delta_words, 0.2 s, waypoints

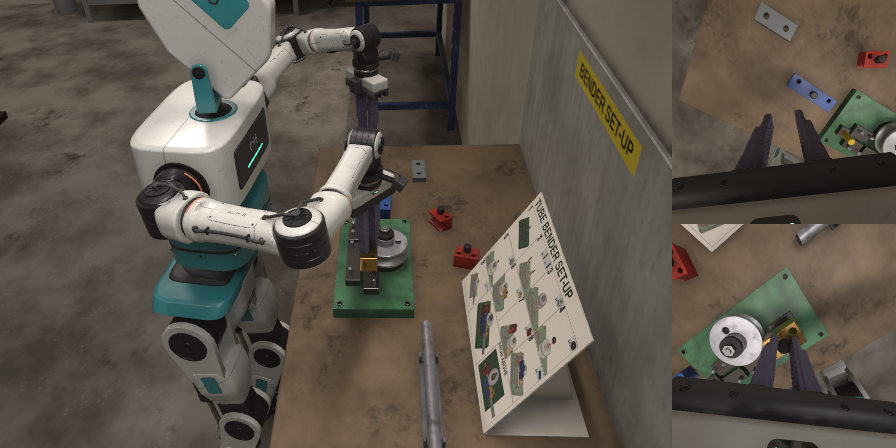R 24 883 1081, 0 100 0, -72 0 -69, 18. L 40 829 1511, 0 100 0, 55 0 -83, 35. Base. Camera 1038, -3 60 80, 100 6 0

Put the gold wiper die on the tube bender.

R down 1 tipaway 0 close 18 L left 1 B500500500
